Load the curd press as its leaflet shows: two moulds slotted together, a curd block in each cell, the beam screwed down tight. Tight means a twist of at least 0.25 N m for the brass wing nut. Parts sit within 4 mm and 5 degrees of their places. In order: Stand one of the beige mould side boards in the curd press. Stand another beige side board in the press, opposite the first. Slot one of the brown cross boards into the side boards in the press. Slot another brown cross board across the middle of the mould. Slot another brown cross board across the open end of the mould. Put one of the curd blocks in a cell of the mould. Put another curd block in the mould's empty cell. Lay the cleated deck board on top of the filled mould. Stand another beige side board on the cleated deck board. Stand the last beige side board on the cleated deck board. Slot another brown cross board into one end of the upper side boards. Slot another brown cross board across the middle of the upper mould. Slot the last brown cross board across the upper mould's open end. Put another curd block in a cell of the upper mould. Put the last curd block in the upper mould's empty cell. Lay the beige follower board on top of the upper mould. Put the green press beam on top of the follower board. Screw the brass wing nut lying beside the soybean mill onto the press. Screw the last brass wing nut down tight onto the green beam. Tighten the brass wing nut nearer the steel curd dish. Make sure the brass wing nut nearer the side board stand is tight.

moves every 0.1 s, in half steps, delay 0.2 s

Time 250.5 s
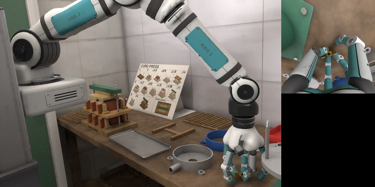C512 R563602415500600500485500599016t500489648i543486647m511516648r489515648l457486647e494466433

R452440559500478500500
R436448579500470500500
R429452590500466500500
R426454591499466502500
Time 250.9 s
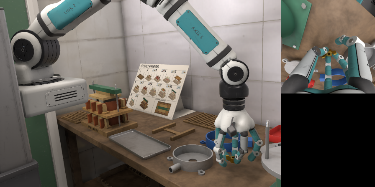C512 R557589422500600500475500597016t500489648i543486647m511516648r489515648l457486647e488453437

R426454591501466502500
R426452591502466501500
R424452591502466501500
R426452591499466502500
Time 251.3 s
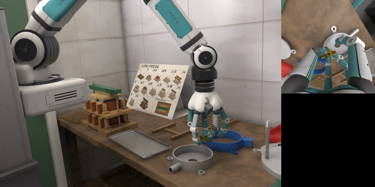C512 R542580442500600500451501587016t500489648i543486647m511516648r489515648l457486647e477438448

R426452591499466502500
R426452591502466501500
R426454591502466501500
R426454591501466502500
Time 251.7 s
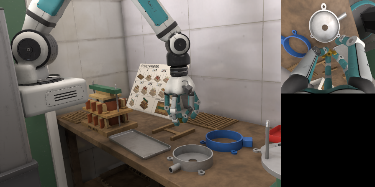C512 R526569462500600499431501572016t500489648i543486647m511516648r489515648l457486647e463427457

R429452590501466502500
R429452590501466502500
R428454592501464502500
R428454592502464501500
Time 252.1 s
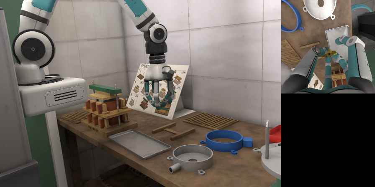C512 R510559482501600499415501552016t500489648i543486647m511516648r489515648l457486647e447419463

R429452590502466501500
R429452590501466502500
R428454592501468502500
R428460594501472502500
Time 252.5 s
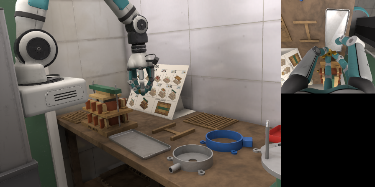C512 R496551500501600499405501531016t500489648i543486647m511516648r489515648l457486647e433415464

R424472593501480502500
R423484588501488502500
R432492576502494501500
R448498560
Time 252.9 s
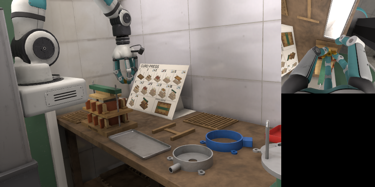C512 R478542522501600499400501507016t500489648i543486647m511516648r489515648l457486647e425414464

R469508537
R487516517
R497512503
R501504498501500502500
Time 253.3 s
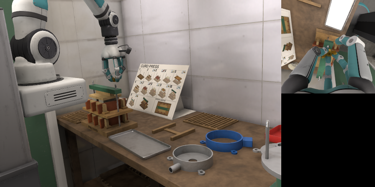C512 R466541535501600499400501504016t500489648i543486647m511516648r489515648l457486647e424415469

hold
hold
hold
hold
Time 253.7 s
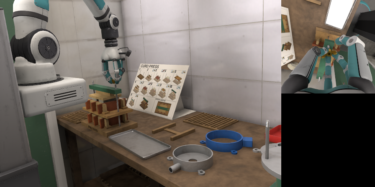C512 R466544536500600500400500504016t500489648i543486647m511516648r489515648l457486647e425415470

R501498496
R504498495
hold
hold
hold
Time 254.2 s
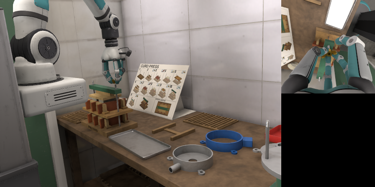C512 R466544536500600500400500504016t500489648i543486647m511516648r489515648l457486647e425415470

Ri556481493m496494497l444482493
Rt500510494i564479488m494491495r505492495l436479488
Rt500512493i546485490m493490494r506491494l454485490
Ri511497495l489496495
Ri495502503l505501503
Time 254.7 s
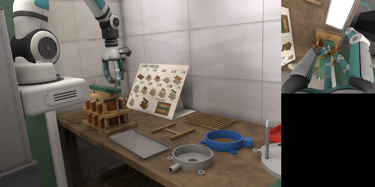C512 R466544536500600500400500505016t500489648i585472647m511516648r489515648l415473647e425415470

Ri493502504r506491495l507502504
Ri494502503l506502503
hold
Ri497501502l503501502
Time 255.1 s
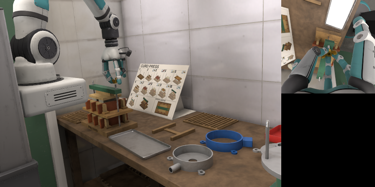C512 R466544536500600500400500505015t500490647i596469642m511516648r490515647l404469642e425415470

R501498498501500498500
R501498496499500498500
R501498496497500495500
R503498497497500495500
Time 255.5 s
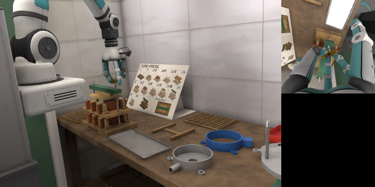C512 R466544536500600500400500505015t500490647i590471645m511516648r490515647l409470645e425415470

R503502497
R501510496498500499500
R501518496
R501520498
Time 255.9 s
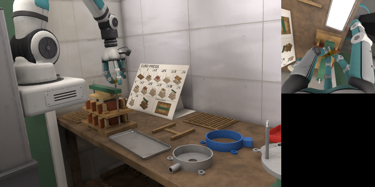C512 R466544536503600498400503505015t500490647i590471645m510516648r490515647l410471645e425415471

R501518496
R499514496
R499510498
hold
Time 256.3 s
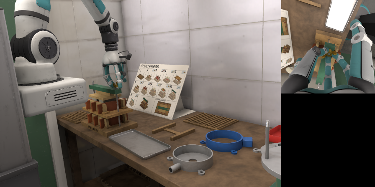C512 R467548536503600497400503505015t500490647i590471645m510516648r490515647l410471645e427416473

hold
R501500496503500503500t500509495m495492496r505493496
R501498496507500506500t500503499m498497499r502498499
R497492497t500499500m500501500r500501500
